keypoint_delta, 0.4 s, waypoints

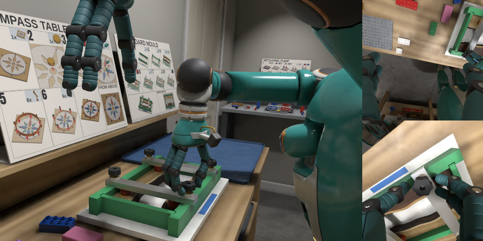R 29 257 604, 0 100 0, -77 0 -64, 39, tips 0 -28 146, 12 28 147, -12 28 146. L -93 19 393, 0 100 0, 20 0 98, 126, tips 0 75 145, 12 -74 147, -12 -74 147. Base. Camera 1218, 1 19 98, 100 -5 0

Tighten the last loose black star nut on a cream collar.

R500500500456499526543499474t500500500i500500500m500500500 L500500500 B500500500
